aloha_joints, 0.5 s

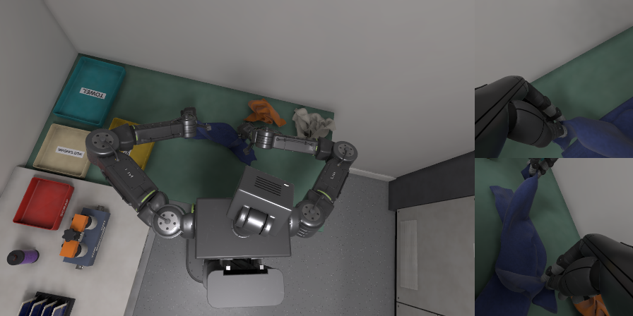R joints 72 43 -89 123 42 -63 54, 458 -49 99, 3 0 -100, 82 57 2, 0, tips 11 41 103, 19 43 106, 4 45 107, -10 38 102, -23 39 92. L joints 97 49 -115 118 41 -62 95, 527 163 114, 6 -7 -100, -99 -10 -6, 0, tips 13 -33 104, 18 -44 106, 4 -41 105, -11 -38 102, -23 -40 92. Torso joints 711. Base. Camera 6 103 1213, 30 -11 -95, -2 -99 11
[1.685, 0.854, -2.004, 2.063, 0.710, -1.083, 1.655, 0.00, 0.013, -0.033, 0.104, 0.018, -0.044, 0.106, 0.004, -0.041, 0.105, -0.011, -0.038, 0.102, -0.023, -0.040, 0.092, 1.256, 0.744, -1.558, 2.148, 0.726, -1.102, 0.941, 0.00, 0.011, 0.041, 0.103, 0.019, 0.043, 0.106, 0.004, 0.045, 0.107, -0.010, 0.038, 0.102, -0.023, 0.039, 0.092, 0.711, 0.000, 0.000, 0.000]

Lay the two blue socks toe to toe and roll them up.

[1.607, 0.891, -2.045, 2.027, 0.629, -1.039, 1.639, 0.00, 0.020, -0.074, 0.075, 0.015, -0.018, 0.091, 0.004, -0.030, 0.097, -0.011, -0.038, 0.102, -0.023, -0.040, 0.092, 1.163, 0.795, -1.603, 2.219, 0.587, -1.132, 1.009, 0.00, 0.019, 0.079, 0.076, 0.015, 0.017, 0.091, 0.005, 0.029, 0.098, -0.010, 0.038, 0.102, -0.023, 0.039, 0.092, 0.711, 0.000, 0.000, 0.000]
